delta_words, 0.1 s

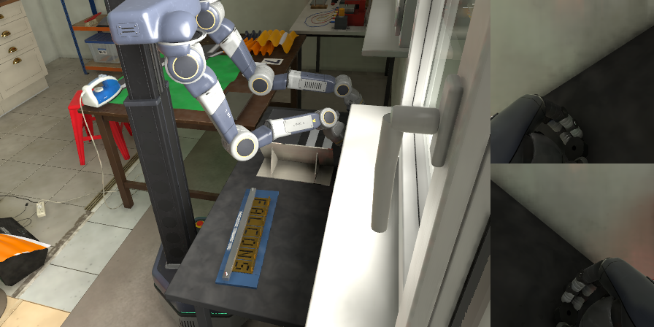R 347 835 1125, 12 99 -3, 96 -12 -26, 21, tips 15 27 124, 24 63 125, 6 63 125, -10 40 61, -21 40 55. L 423 837 1326, 0 100 0, -99 0 16, 21, tips 15 -29 124, 24 -64 126, 6 -65 126, -10 -40 60, -21 -40 54. Base. Camera 1579, -4 57 82, 100 7 0

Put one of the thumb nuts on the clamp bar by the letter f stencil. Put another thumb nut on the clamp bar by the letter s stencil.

R left 11 up 22 away 8 tipright 1 close 15t501510498i499494498m500496498r500500498l500500498 L left 5 up 28 away 1 ccw 1 close 15t501491498i499505499m500505498r500499498l500499498 B500500500
